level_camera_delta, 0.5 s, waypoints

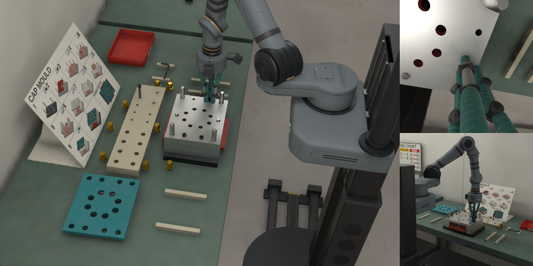R 81 1202 1410, 2 100 0, -77 2 64, 12. Base. Camera 1304, 3 70 72, 100 -4 0

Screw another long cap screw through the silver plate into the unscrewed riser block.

R500500501501563500515 B500500500
